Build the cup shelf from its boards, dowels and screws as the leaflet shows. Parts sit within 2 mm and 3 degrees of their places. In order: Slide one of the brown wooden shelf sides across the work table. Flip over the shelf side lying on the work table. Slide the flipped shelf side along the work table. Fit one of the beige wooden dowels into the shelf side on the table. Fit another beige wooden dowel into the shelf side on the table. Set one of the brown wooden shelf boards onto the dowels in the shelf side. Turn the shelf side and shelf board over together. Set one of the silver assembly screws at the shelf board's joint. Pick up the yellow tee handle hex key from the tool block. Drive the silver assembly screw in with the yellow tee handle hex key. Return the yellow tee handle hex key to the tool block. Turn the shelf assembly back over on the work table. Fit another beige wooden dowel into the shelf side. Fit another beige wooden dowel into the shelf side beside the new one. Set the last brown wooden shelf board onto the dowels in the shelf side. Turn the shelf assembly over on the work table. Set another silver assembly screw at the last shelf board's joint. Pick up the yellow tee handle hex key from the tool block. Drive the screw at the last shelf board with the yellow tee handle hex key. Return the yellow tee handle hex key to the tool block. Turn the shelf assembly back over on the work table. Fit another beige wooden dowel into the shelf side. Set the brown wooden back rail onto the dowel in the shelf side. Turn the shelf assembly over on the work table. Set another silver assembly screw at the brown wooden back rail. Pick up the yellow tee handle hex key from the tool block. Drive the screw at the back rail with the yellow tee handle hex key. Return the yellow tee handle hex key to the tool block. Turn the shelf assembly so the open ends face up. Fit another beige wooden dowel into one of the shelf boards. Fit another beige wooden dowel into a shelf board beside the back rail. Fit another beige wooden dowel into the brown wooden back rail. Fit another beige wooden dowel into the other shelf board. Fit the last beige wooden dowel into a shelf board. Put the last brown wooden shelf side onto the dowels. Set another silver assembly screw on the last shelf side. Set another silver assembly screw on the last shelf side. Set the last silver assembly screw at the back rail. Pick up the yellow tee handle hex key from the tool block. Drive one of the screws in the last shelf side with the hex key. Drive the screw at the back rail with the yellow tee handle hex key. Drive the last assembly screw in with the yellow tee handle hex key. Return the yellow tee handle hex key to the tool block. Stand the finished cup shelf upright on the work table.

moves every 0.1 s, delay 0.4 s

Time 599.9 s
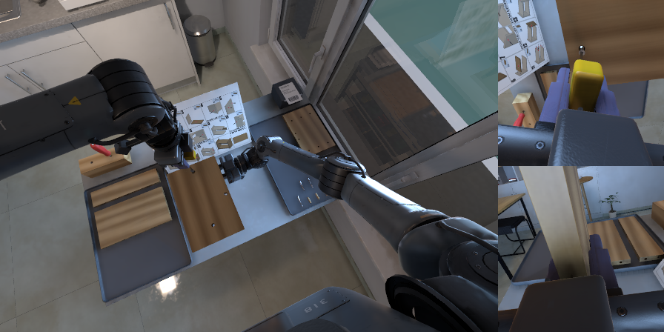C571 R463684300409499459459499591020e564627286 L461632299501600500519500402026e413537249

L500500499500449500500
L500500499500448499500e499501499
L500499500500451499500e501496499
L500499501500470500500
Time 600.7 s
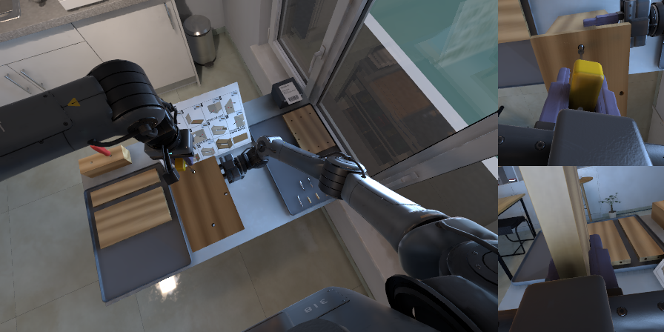C571 R463684300409499459460499591020e564627286 L461632299500600501599499515026e413537248

L499500500500495500500
L498500500500491500500
L499501500500493500500
L500502501
L500502501
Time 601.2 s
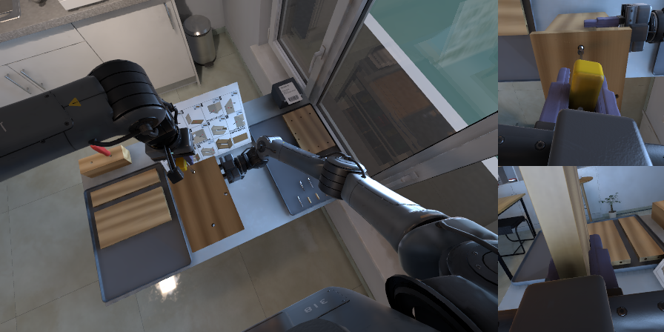C571 R463684300409499459459499591020e564627286 L461632299500600501598500519026e413538249

L499502500
L499502500
hold
hold
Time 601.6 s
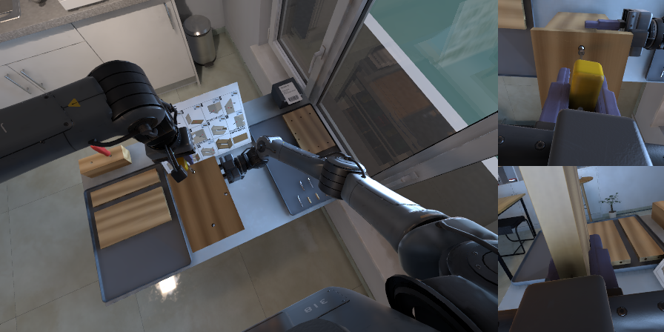C571 R463684300409499459459499591020e563627286 L461633299501600501596499528026e412539249

L499500499
L499499499
L499497500
L499496501
L499497500
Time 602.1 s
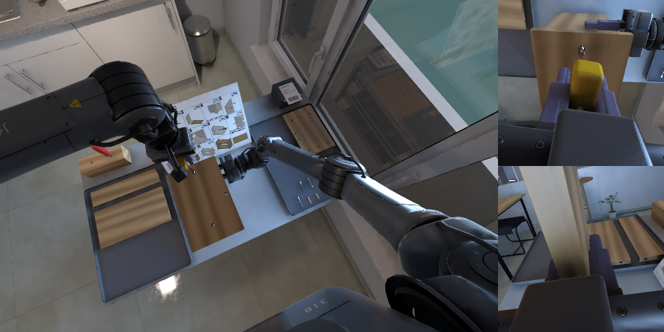C571 R463684300409499460460500591020e563627286 L461633299501600501596499528026e412539249

hold
hold
hold
L501499501
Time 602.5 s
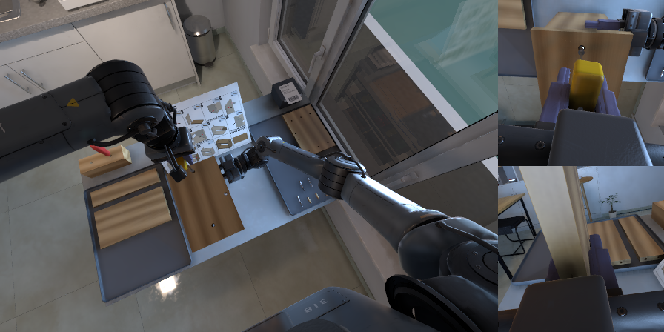C571 R463684300409499459459499591020e563627286 L461632299501600501596499527026e412539248

hold
L501499500
L501499500
hold
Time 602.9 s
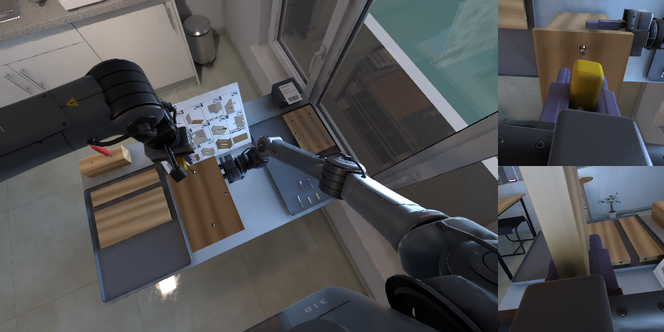C571 R463684300409499459459499591020e564627286 L461632299500600501596500527026e412539248

hold
L500500500
hold
hold
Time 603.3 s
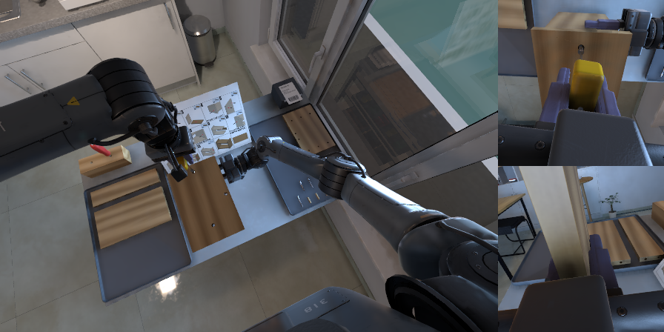C571 R463684300409499459459499591020e564627286 L461631299500600501596500527026e413539249

hold
L499501500
hold
L499502500
L500502500
L500502500
L500502500
L500503500
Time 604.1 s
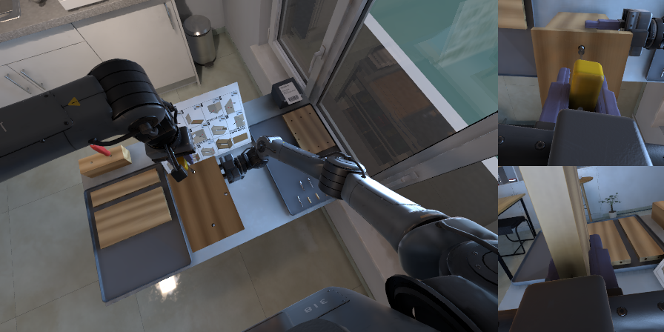C571 R463684300409499459459499591020e564627286 L461632299500600501596500527026e412539249

hold
hold
L500500499
L499498499
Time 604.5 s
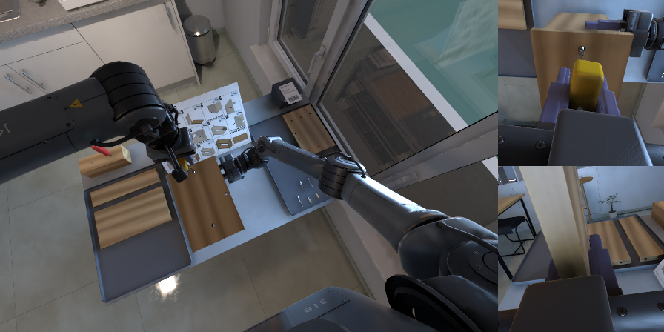C571 R463684300409499459459499591020e564627286 L461633299500600501596500527026e412539249

L499496500
L499495500
hold
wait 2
L500500501500497500500
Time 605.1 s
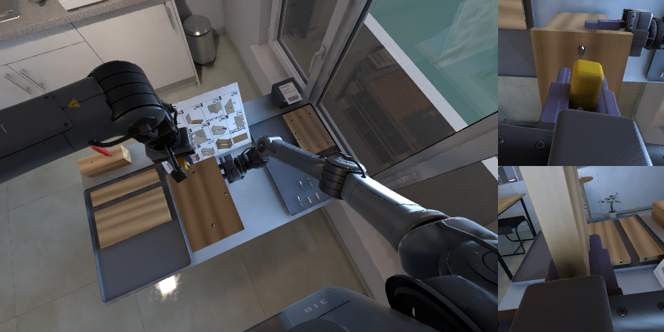C571 R463684300409499459459499591020e564627286 L461632299500600501596499527026e412539249

L500500502500495500500
L500501501
L500502500
L500503500
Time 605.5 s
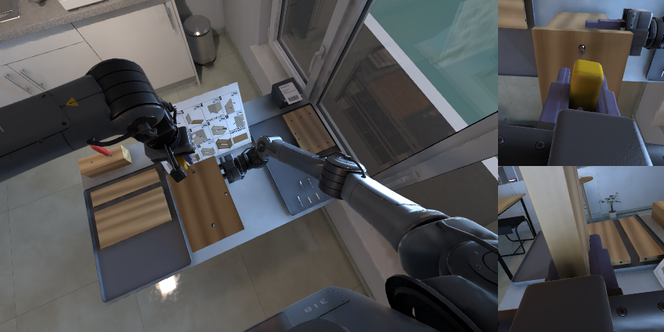C571 R463684300409499459459499591020e564627286 L461632298500600501596500528026e412539248

L500503500
L500503500
L500503500
hold
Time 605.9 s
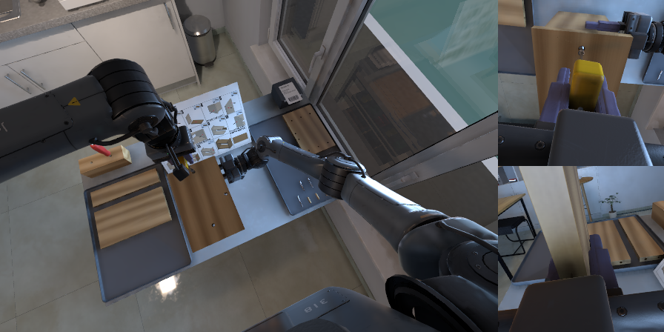C571 R463684300409499459459499591020e563627286 L461632299500600501595500532026e412540249

L500502500
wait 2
L500503500
L500504500500503500500
L500505500500522500500e502495500
L500505499500543500500
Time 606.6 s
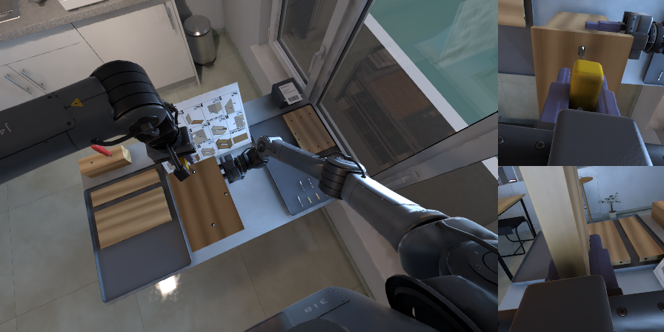C571 R463684300409499460460500591020e563627286 L461633299500600501595500532026e412540249

L500505499500551500500e505490500
L500505499500554500500
L500505500500555500500
L500505499500553500500e507489500
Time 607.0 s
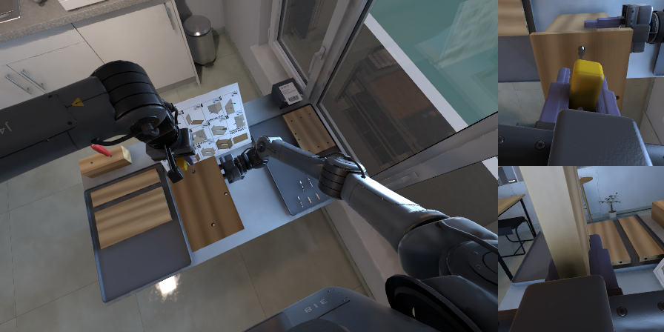C571 R463684300408499460460500592020e563627286 L461633299500600500599500510026e413539249

L501505498501540500500
L501505498501527500500
L501505499500522500500
L501505499500520500500
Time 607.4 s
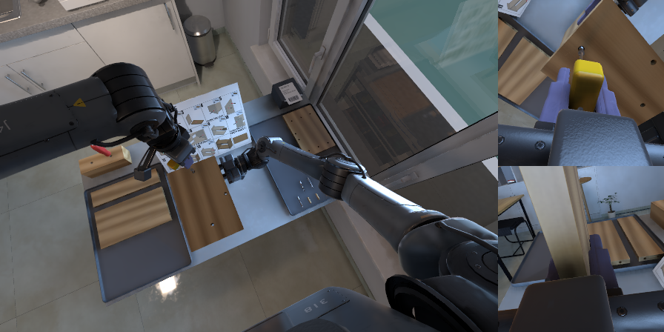C571 R463684300408499460460500592020e564627286 L461633299501600500577499437026e415534249

L501505499500520500500
L501505499500523500500e506495501
L501505499500535500500
L502505499500548500500
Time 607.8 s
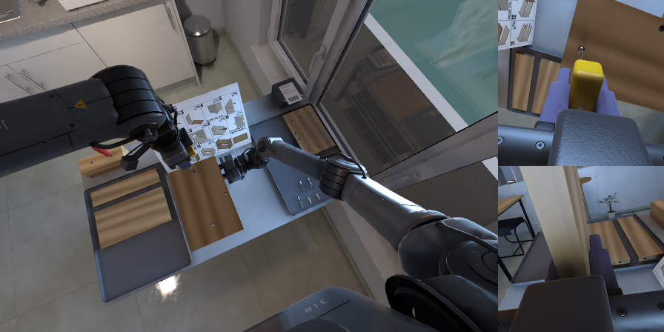C571 R463684300408499460460500592020e564627286 L461633299501600500548500412026e417531248

L502505499500554500500e511489501
L502505500500555500500
L502505499500555500500e504497501
L503505499500555500500
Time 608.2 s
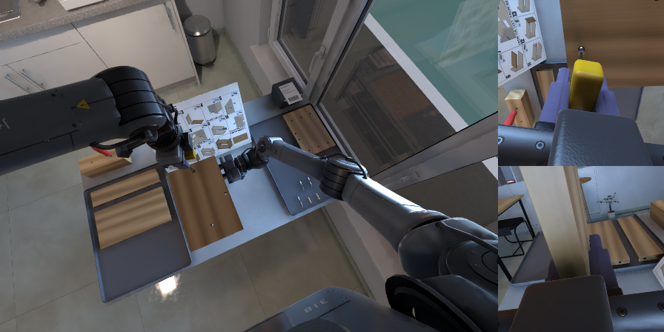C571 R463683300408499461461500592020e564627286 L461633300500600500507500400026e419528248

L502505499500555499500e499502501
L502505499500556499500
L502505499500556499500e498503500
L502506499500555499500
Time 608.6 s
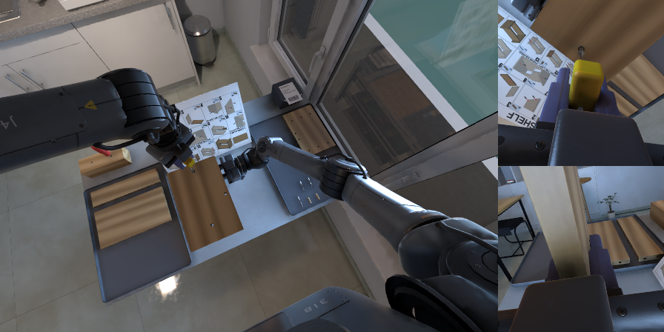C571 R463683300408499461461500592020e564627286 L461633300499600500433499425026e423524248

L502505499500555499500e497503501
L502505498500555499500
L501505498500555499500e498503501
L501505498500555499500
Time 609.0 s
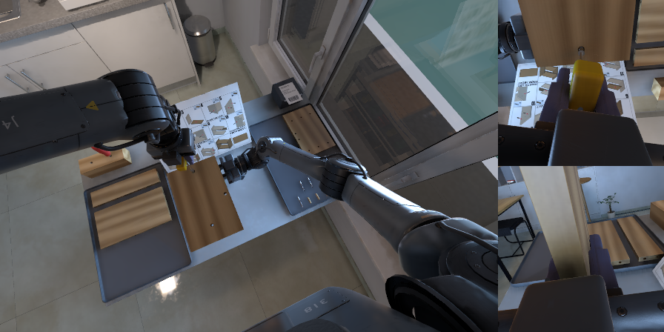C571 R463684300408499461461500592020e564627285 L461633300499600500400499497026e423523248

L501505498500555499500e499503501
L502505498500556500500e498506501
L501505498500556500500e500504501
L502505499499555500500e500502501
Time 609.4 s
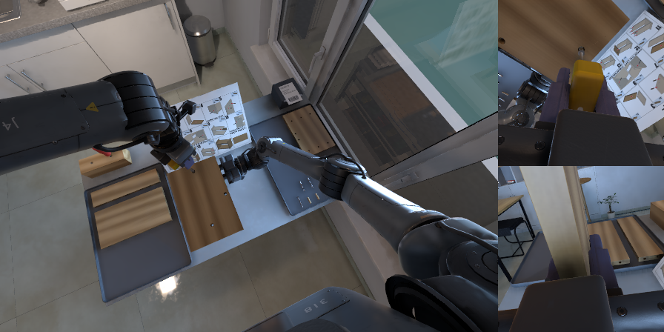C571 R463684300408498461461500592020e564627286 L461634300499600501428499569026e423523248

L501505499499555500500e501501502
L501505498500552500500
L501505498500533499500
L501505498500513499500
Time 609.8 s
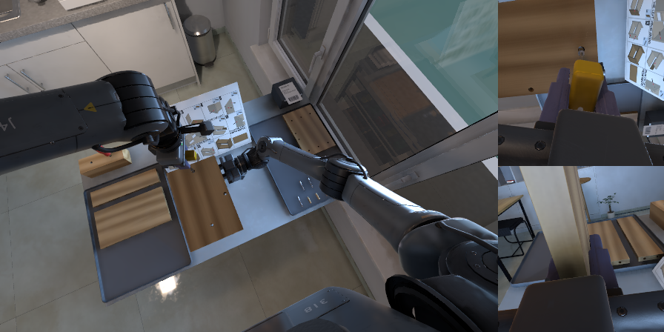C571 R463683300408499461461500592020e565628285 L461633299499600501501499600026e423523248

hold
L501505498
hold
L502503499499501500500
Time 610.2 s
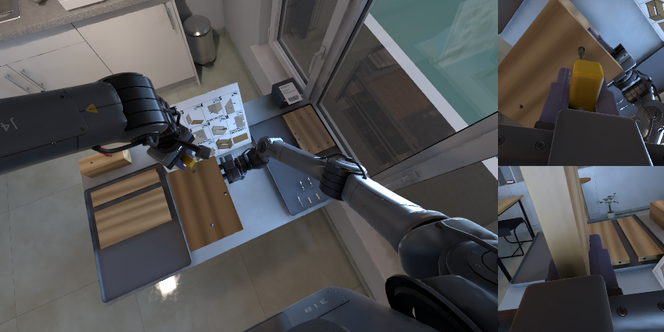C571 R463684300408498461461500592020e564627285 L461634299500600501554499584026e424522248

L502501499499499500500
L502498499
L501496500500497499500
L501495500500478499500
L501497500501457500500
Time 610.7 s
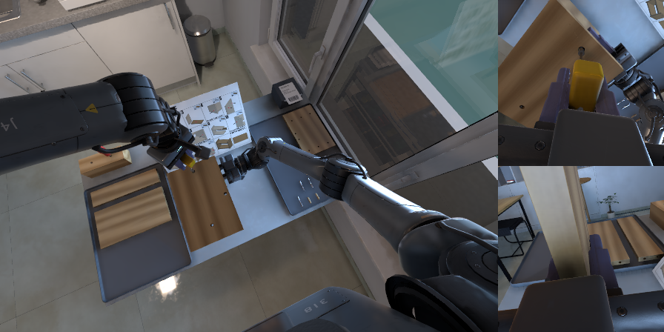C571 R463684300408499460460500592020e564627285 L461634299500600500554500584026e424522248

L500500500500449500500
L499500500500448499500
L500500501500448500500
L500500501500448500500e494511502
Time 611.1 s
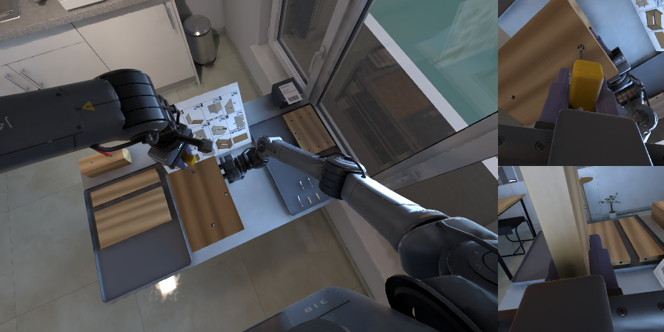C571 R463684300409499459460499591020e564627286 L462632299500600500532500595026e423522248

L500500501500447500500
L499501500500447500500
L499501500500447500500
L500500501500447500500e495511501
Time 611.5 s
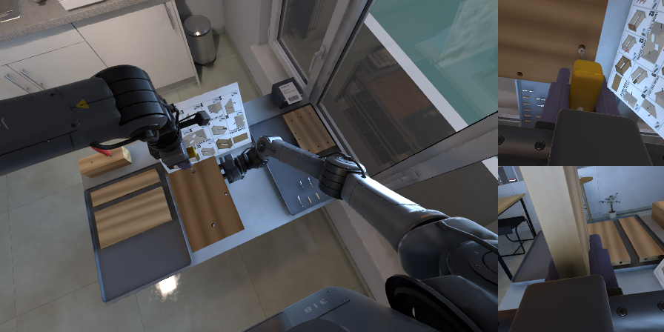C571 R463684300409499459459499591020e564627286 L462632299500600500454500589026e418528248

L500500501500448500500
L499500501500448500500
L499500501500447500500e498504500
L500500500500447500500e501498500
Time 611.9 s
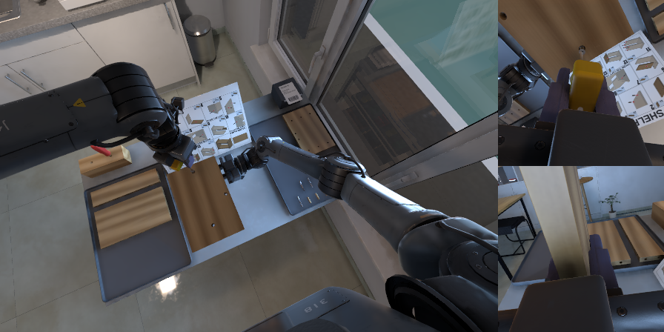C571 R463684300409499459459499591020e563627286 L461633299500600500404500526026e415534249

L500500500500447500500e500500500
L499500500500447499500e500499500
L499500500500447499500
L500499500500447500500e500501500
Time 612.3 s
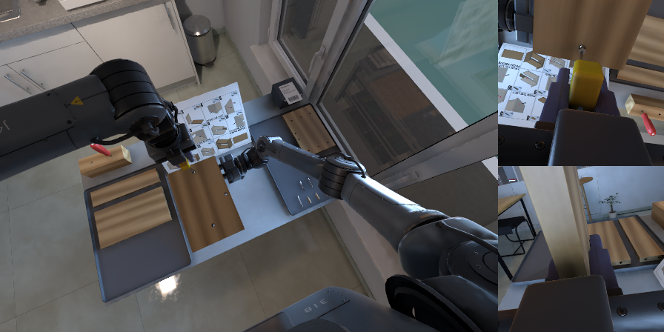C571 R463684300409499459459499591020e563627286 L461632300500600500415500448026e413538249

L499500500499447500500e502498500
L499499500499448500500e500499500
L500499499500447500500e500498499
L500500500500447500500
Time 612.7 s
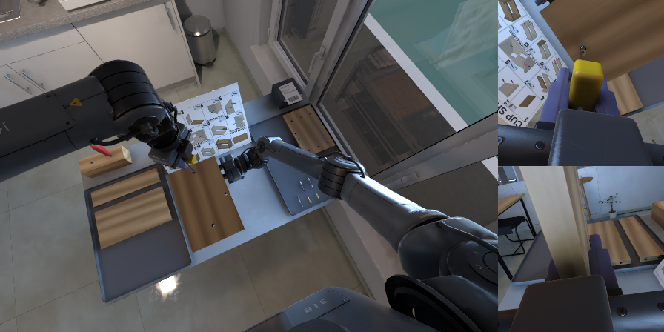C571 R463684300409499459459499591020e563627286 L461633299501600500480501402026e413539249

L500500499500447499500e500499500
L501500499500447500500e500497500
L500500500500448500500
L500500500500451499500e500501500
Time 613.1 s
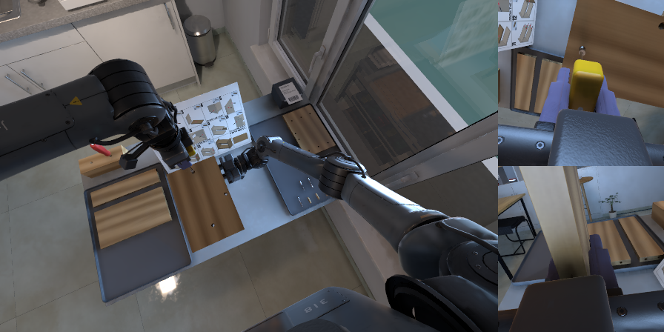C571 R463684300409499459459499591020e564627286 L461632299500600500557500418026e413537249

L500499501500470500500
L500499501500490500500
hold
Le501497499
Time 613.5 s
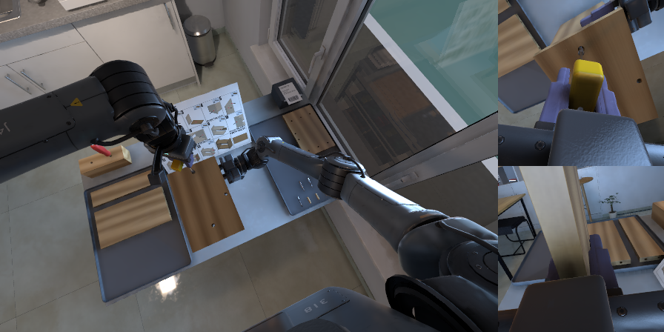C571 R463684300409499459459499591020e563627286 L461633299501600500599499484026e413539249

L500500500500500500500
hold
L500499500
hold
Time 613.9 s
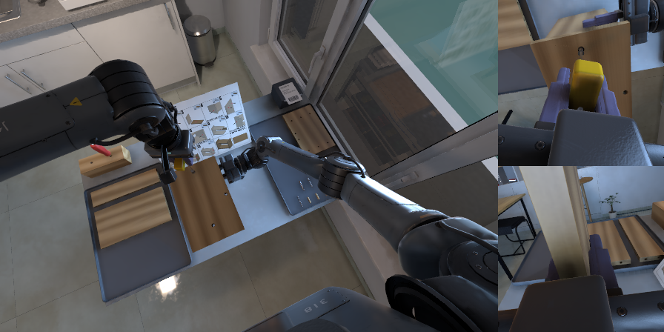C571 R463684300409499459459499591020e563627286 L461633299501600501600499502026e413538249

L500499499
hold
L499499499
hold
hold
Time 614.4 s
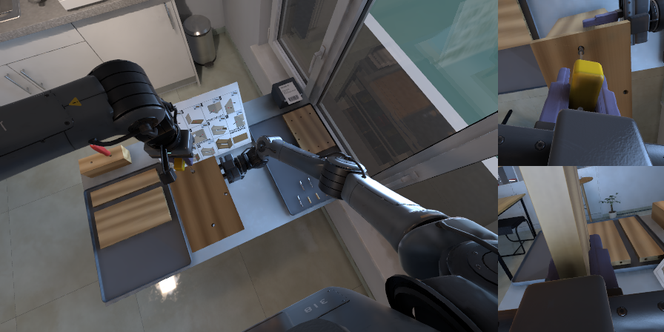C571 R463683300409499459459499591020e564627286 L461632299501600501600499502026e413537249

hold
L500500501500498500500
L501500501
L501501500500499500500
L500502500
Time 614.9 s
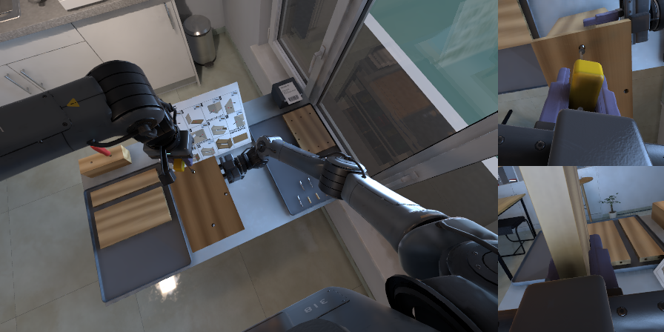C571 R463683300409499459459499591020e564627286 L461632298501600501600499502026e413537248

L500503500
L500503500
L500503500
L500502500
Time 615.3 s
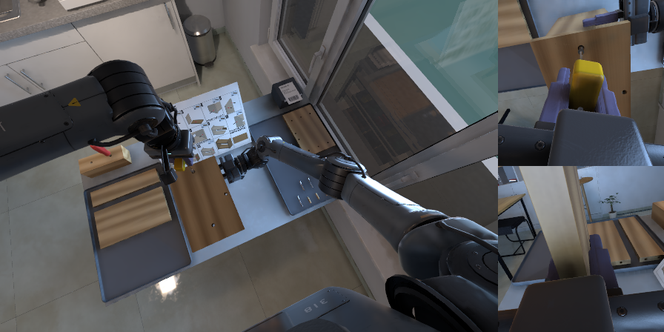C571 R463683300409499459459499591020e564627286 L461632299501600501600499504026e413537249

hold
hold
L501504500
L501505500500503500500
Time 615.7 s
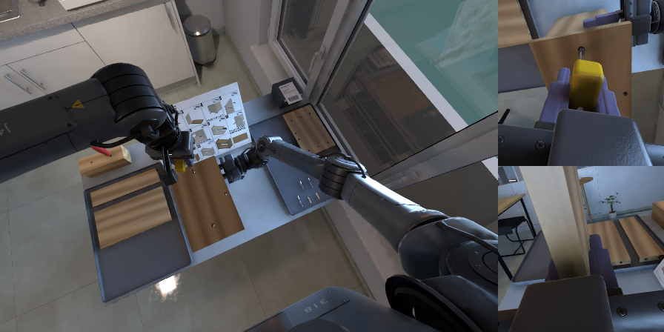C571 R463683300409499459459499591020e564627286 L461633299500600501600500504026e413538249

L501506500500521500500
L500506499500540499500e504493500
L500506499500550499500
L501506499500550500500
L501506499500538500500
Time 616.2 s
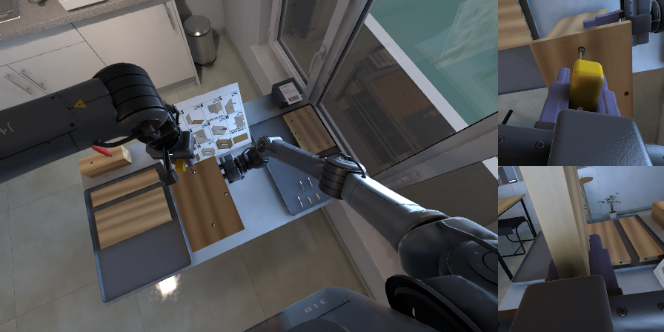C571 R463684300409499459459500591020e564627286 L461633299500600501600500498026e414538249

L502506498500526500500
L501506499500521499500e503496500
L501506499500520499500
L501506499500520499500
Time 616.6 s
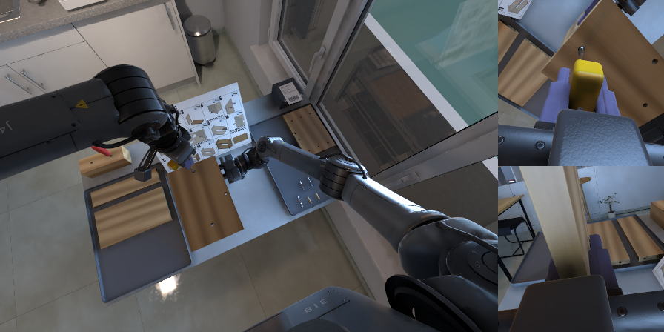C571 R463684300408499460460500592020e564627286 L461634299500600500578500437026e415534249

L502506498500520500500
L502506499500519500500
L501506499500519499500
L501506499500520499500
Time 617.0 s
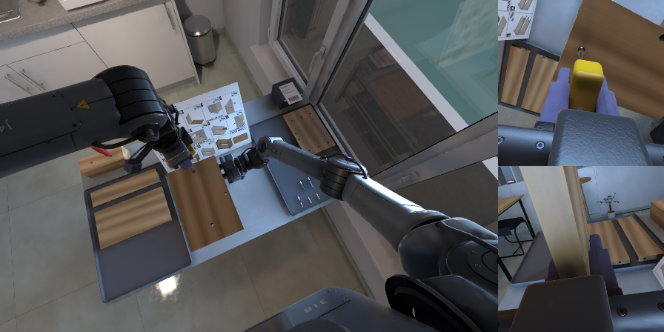C571 R463683300408499461461500592020e564627286 L461633299500600500557500418026e417531249

L501506499500520499500
L501506499500519499500
L501506499500522499500e504496501
L502506499500534500500
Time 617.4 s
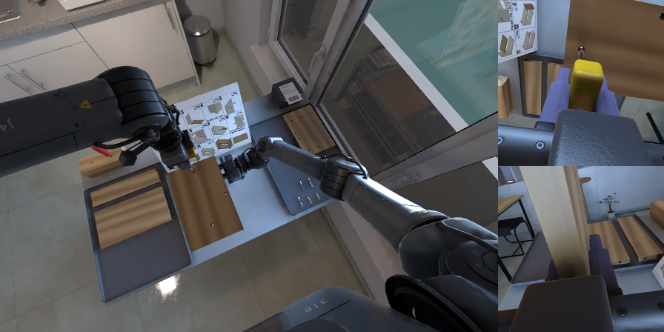C571 R463683300408499461461500592020e565627285 L461633300500600500534500406026e418530249

L503506499500546500500
L502506499500552499500e509490500
L503506499500553499500e505495500
L503506499500553499500
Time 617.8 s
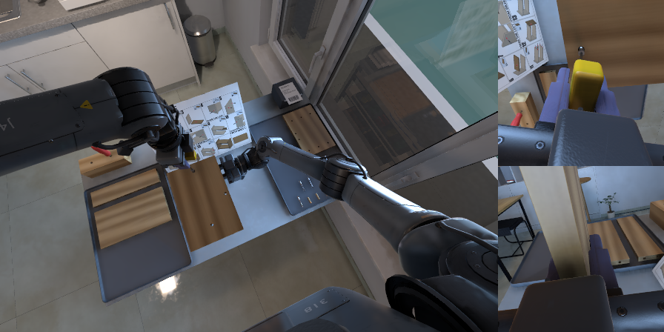C571 R463684300408499461461500592020e564627285 L461634300500600500504500400026e419528249

L503506498500553499500e497505501
L502506499500553498500
L502506498500554498500e496504501
L503506498500553499500
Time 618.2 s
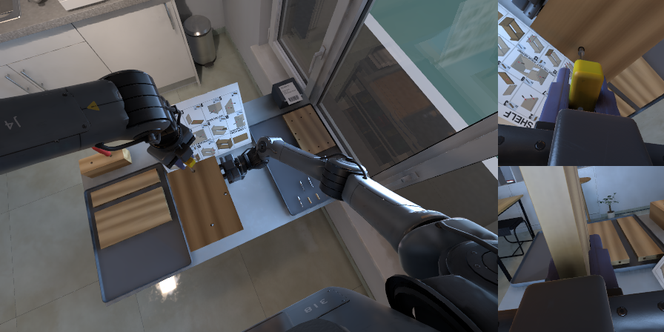C571 R463684300408499461461500592020e564627285 L461634300499600500436499423026e423524249

L503506498500553499500e498505501
L503506498499553499500
L503507498499553499500e497505501
L501507498499554498500
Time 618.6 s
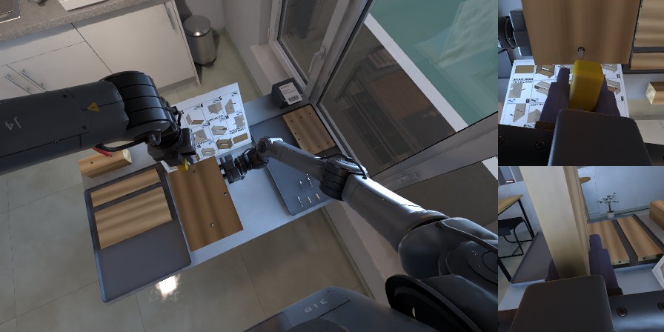C571 R463684300408499461461500592020e564627285 L461634300499600500401499490026e423524249

L501506498499554498500e496504500
L502506496500553499500
L501506496500553499500e498504501
L501506497499553499500
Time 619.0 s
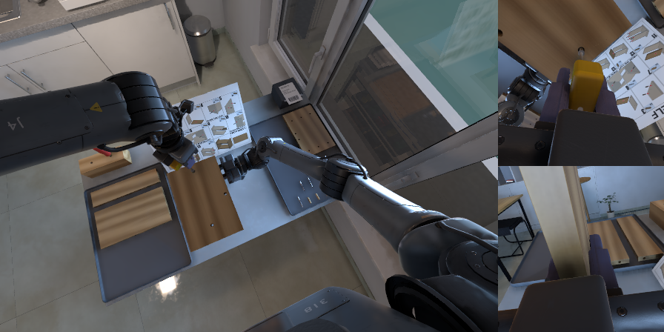C571 R463684300408499461461500592020e565628285 L462634300498600501421498562026e423524249

L501506498499553499500e499505502
L502507497499554500500
L502507497499550500500
L501507497499532499500
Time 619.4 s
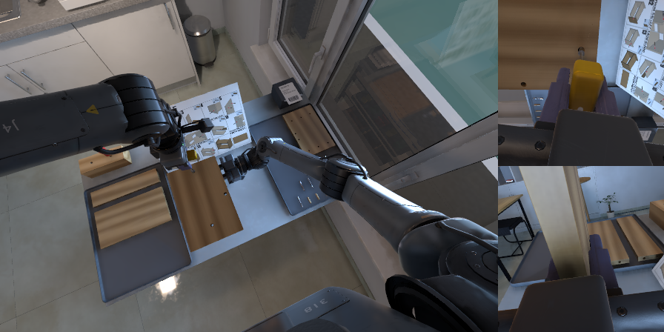C571 R463684300408499461461500592020e565628285 L461634299499600502486498599026e423523248

L501506497499513499500
hold
hold
L501504498499501499500
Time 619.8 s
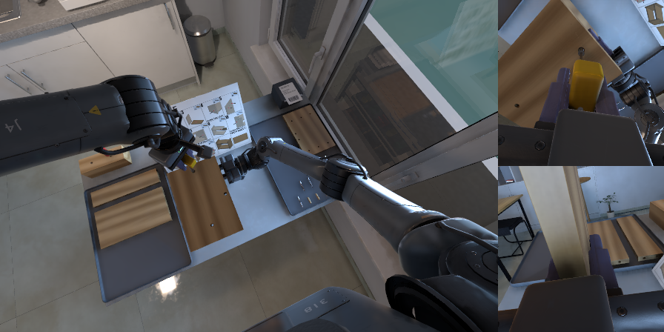C571 R463684300408499461461500592020e565628285 L461634299499600501554499584026e425522248

L501502498499499499500
L501499498
L500496499499497499500
L500496500499478499500
